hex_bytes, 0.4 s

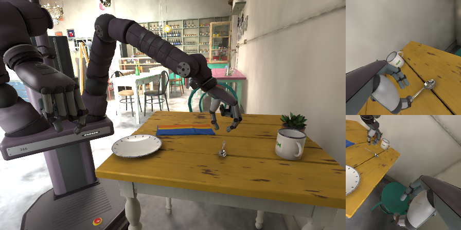R -246 152 392, 0 100 0, 95 0 -31, 19, tips 15 17 139, 15 67 140, 6 35 80, -9 32 70, -22 32 63. L 175 259 627, 1 100 0, -93 1 37, 25, tips 15 -22 139, 23 -61 140, 6 -62 140, -9 -32 70, -22 -32 63. Camera 343, -1 31 95, 100 3 0

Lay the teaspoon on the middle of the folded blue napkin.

6F47EA7F1810805933D4F8008008008008008008008008008008008008008008008747BB8DC8077F3778C8A800800800800800800800800800800800800800800800
